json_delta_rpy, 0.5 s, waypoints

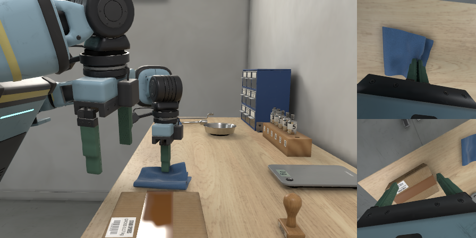R 501 -348 162, 0 18 -98, 23 96 17, 100. L 566 -5 33, 0 1 -100, 15 99 1, 3. Camera 616 -848 286, -2 99 -15, 100 2 1

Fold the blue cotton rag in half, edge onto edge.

{"right": {"position": {"x": -0.2, "y": 0.1, "z": 0.1}}, "left": {"position": {"x": 3.2, "y": 18.9, "z": 31.0}, "rotation": {"roll": 0.2, "pitch": 0.4, "yaw": 0.0}, "grip": 0.04}}
